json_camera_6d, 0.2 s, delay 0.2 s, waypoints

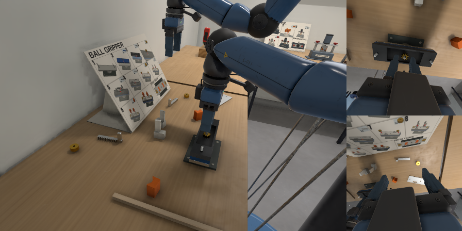R -1 -266 792, -6 85 52, 30 -48 82, 94. L 101 24 574, -6 85 53, 34 -48 81, 32. Base. Camera 426, 6 -85 -52
{"right": {"position": [-0.001, -0.266, 0.792], "rotation": [-0.951, -0.210, 0.228, 0.304, -0.484, 0.821], "gripper": 0.094}, "left": {"position": [0.101, 0.024, 0.574], "rotation": [-0.937, -0.234, 0.259, 0.343, -0.480, 0.807], "gripper": 0.032}, "base": [0.000, 0.000, 0.000]}

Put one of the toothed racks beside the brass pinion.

{"right": {"position": [-0.001, -0.265, 0.791], "rotation": [-0.951, -0.210, 0.229, 0.304, -0.484, 0.820], "gripper": 0.094}, "left": {"position": [0.052, 0.004, 0.562], "rotation": [-0.831, -0.337, 0.443, 0.553, -0.407, 0.727], "gripper": 0.032}, "base": [0.000, 0.000, 0.000]}
